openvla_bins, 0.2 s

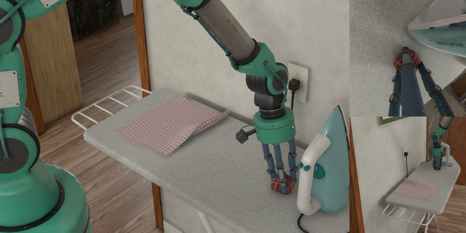R 287 170 1429, 21 89 40, 74 12 -66, 42. Camera 1845, -6 -84 -55

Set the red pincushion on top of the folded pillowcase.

122 111 124 128 128 128 78
